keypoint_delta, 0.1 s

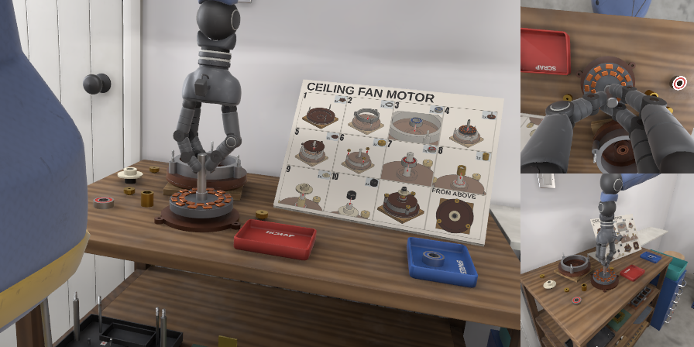R -89 234 924, -4 100 -6, -97 -3 24, 0, tips 0 -11 175, 15 12 179, -15 -2 176. Base. Camera 350, 2 26 96, 100 -7 0

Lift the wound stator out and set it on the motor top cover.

R500502499500501500500501500t500515492i500483492m500491495
